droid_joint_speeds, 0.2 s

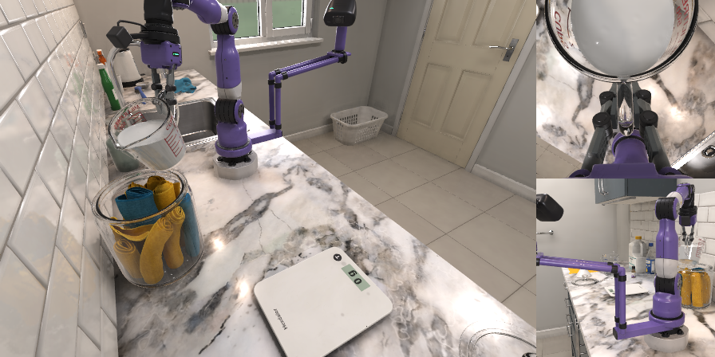R joints 47 -13 91 2 86 -1, 183 -196 312, 18 -20 -96, -73 -68 0, 8. Camera 742 -251 498, -73 37 -58, 47 88 -3

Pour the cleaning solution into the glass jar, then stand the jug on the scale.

[0.01, 0.15, -0.19, -0.01, 0.15, 0.00, 1.00]
